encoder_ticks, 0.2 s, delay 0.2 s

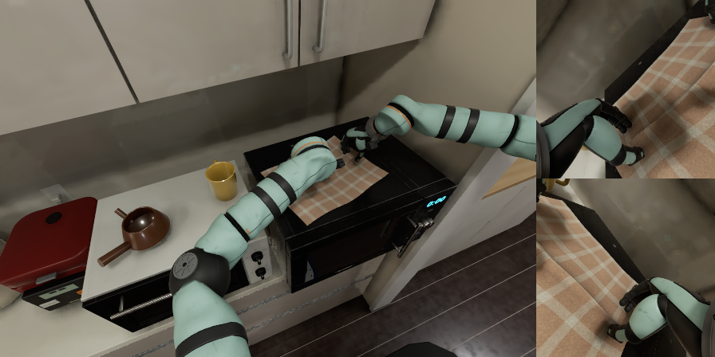R joints 80 60 -72 84 -125 66 -162, 604 -225 13, 0 0 -100, 98 20 0, 31, tips 13 16 104, 18 61 105, 3 59 105. L joints 81 23 -59 81 81 -115 116, 556 2 12, 0 0 -100, -98 -21 0, 33, tips 12 -15 105, 18 -60 105, 4 -60 105. Torso joints 382. Camera 149 180 507, 67 -20 -71, -35 -93 -7
2958,2728,1225,3004,629,2799,201,31,13,16,104,18,61,105,3,59,105,2965,2310,1372,2965,2970,740,3363,33,12,-15,105,18,-60,105,4,-60,105,382

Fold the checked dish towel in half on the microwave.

2957,2725,1224,2999,630,2798,199,18,13,22,104,18,53,105,4,51,105,2963,2308,1370,2961,2966,745,3359,19,12,-20,105,18,-52,105,4,-52,105,382
